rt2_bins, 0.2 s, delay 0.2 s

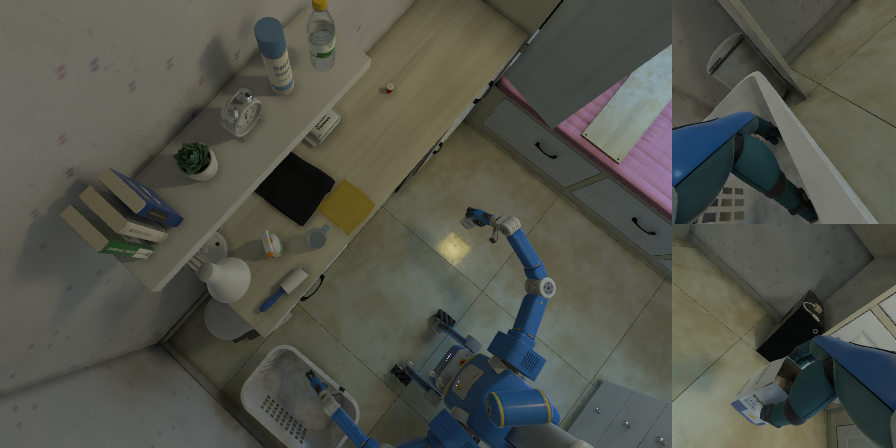R 546 -638 459, 0 0 -100, 100 -8 0, 56, tips 15 11 125, 21 83 125, 4 83 125. L 612 501 202, 0 0 -100, -100 -3 0, 96, tips 15 11 124, 21 -104 125, 4 -104 125. Base. Camera 870 56 2279, 10 -12 -99, -76 -65 0

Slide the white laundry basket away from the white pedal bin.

0 128 128 128 128 128 128 143 128 128 128 128 128 128 128 128 128 128 128 128 128 128 128 0 128 128 128 128 128 128 128 128 128 128 128 128
